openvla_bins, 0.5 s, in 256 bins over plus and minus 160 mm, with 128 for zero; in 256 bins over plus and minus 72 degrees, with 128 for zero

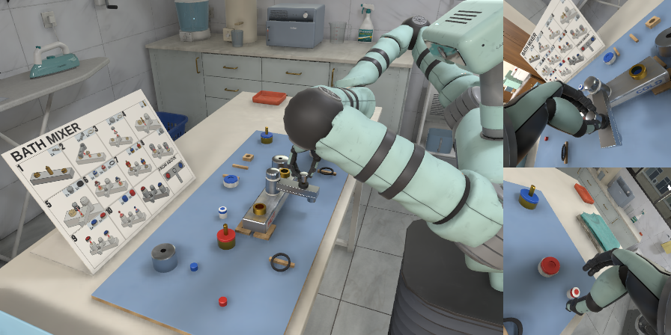R 258 -98 1141, 3 87 50, 9 -50 86, 54, tips 13 6 105, 20 72 105, 5 73 106. L 127 14 906, 2 89 46, 100 1 -6, 13, tips 13 -26 105, 20 -51 105, 6 -53 106. Base. Camera 587, -3 -87 -50

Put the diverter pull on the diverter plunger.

128 128 128 128 128 128 171 128 128 128 128 128 128 128 128 128 128 131 129 128 128 128 0 128 122 124 127 131 127 128 130 126 128 128 128
